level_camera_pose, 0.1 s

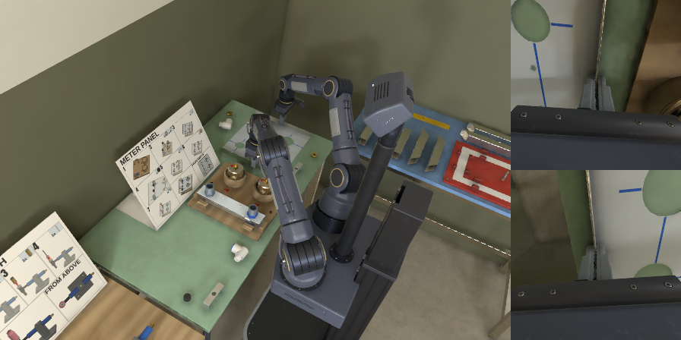R 255 1280 1620, 0 100 0, -49 0 -87, 2. L 124 1278 1324, 0 100 0, -49 0 -87, 2. Base. Camera 1296, 7 70 71, 99 -10 0
R564820655500600500451500413002 L531820581500600500451500413002 B500500500

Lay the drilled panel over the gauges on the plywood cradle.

R564812655500600500452500413000 L531812581500600501451501413000
